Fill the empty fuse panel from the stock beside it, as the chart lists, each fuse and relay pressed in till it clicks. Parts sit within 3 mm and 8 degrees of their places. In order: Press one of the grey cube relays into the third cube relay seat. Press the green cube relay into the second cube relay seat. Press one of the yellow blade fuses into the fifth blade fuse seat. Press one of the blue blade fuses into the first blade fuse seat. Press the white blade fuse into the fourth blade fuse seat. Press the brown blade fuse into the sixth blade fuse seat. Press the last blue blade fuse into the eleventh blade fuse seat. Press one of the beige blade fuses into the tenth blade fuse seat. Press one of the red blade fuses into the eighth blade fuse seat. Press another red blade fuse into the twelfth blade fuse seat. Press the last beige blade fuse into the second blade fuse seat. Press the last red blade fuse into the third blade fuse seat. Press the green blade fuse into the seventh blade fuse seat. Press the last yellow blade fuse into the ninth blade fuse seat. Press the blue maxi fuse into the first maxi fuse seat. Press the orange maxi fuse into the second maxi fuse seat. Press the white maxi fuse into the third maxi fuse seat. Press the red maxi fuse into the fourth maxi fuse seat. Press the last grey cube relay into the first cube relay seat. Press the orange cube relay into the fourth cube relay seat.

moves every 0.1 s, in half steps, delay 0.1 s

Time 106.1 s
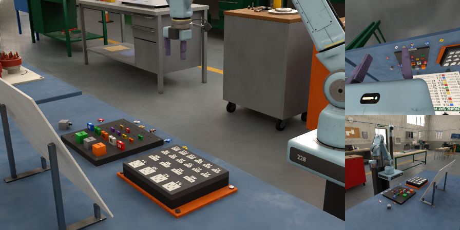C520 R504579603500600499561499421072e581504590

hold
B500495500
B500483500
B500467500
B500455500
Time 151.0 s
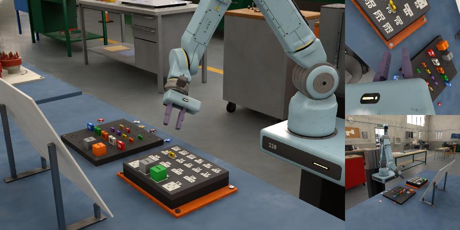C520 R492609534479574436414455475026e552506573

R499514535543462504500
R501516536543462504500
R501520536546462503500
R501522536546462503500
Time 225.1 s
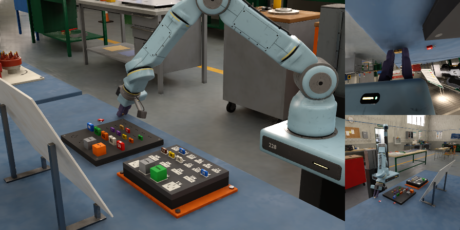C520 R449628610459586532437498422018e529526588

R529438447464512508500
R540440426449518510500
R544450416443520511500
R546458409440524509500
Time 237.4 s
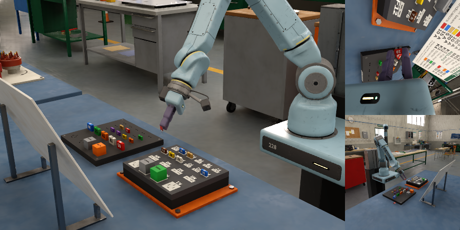C520 R493608524458577452500447415018e552506584

R541498448523474517500e536482421
R540500445524474515500e536486421
R539502447524474515500e537488424
R539502447523474517500e539492428
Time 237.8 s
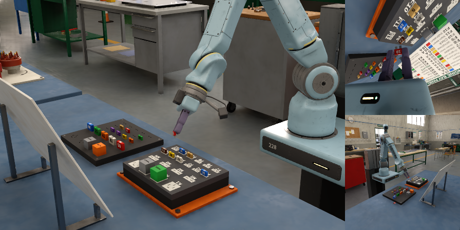C520 R501608514457579456520461410018e560502567

R539502449522476514500e539494432
R539504449522476514500e540498433
R537508450522474514500e540502433
R537510450522474514500e543506433
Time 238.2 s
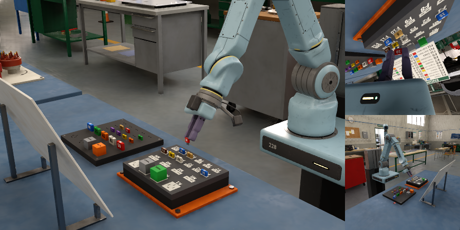C520 R510609503456581460541479411018e569502553

R537512450521476511500e542508434
R535516453520478510500
R526518462515482510500
R518520476510488506500
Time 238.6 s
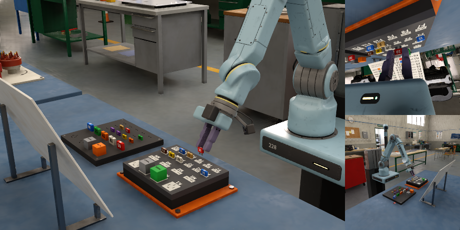C520 R518612493456583465558496418018e578504539

R509516489505494503500
hold
R501504498
hold
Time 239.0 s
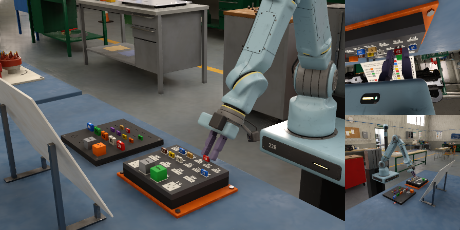C520 R520615491455583466561500421018e579505536

hold
hold
R500504500501500498500
R500506500
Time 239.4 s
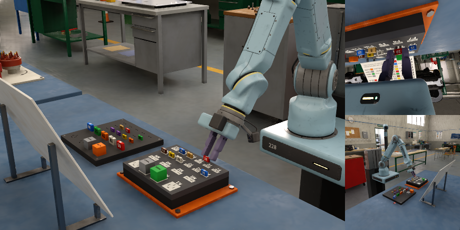C520 R520615491456583466561500421018e579506536

R500508500
R500508500
R500512500
R500512500
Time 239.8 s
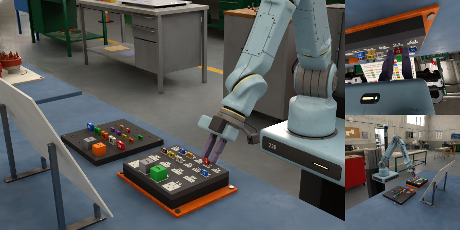C520 R520617491456583466561500421018e578507535

R500512500
hold
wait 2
R500510500
R500514500
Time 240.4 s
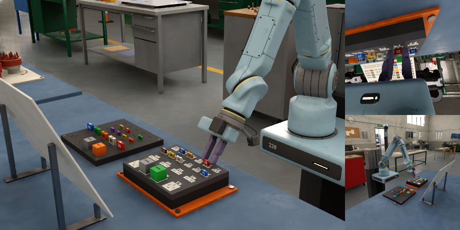C520 R520618491455583466561500421018e578507534

R498516499
R498518499
hold
hold
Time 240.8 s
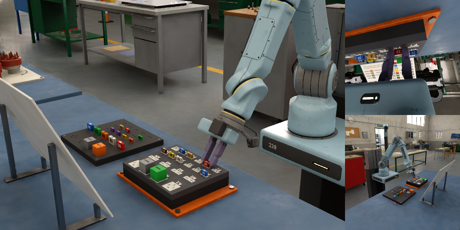C520 R520619490455583466561500421018e577507534

R500506500
R500500500
R500498500
hold
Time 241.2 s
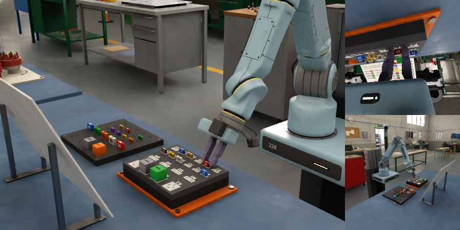C520 R520619490456583466561500421018e577507534

hold
R500498500500500500510
R500498500500500500506
hold
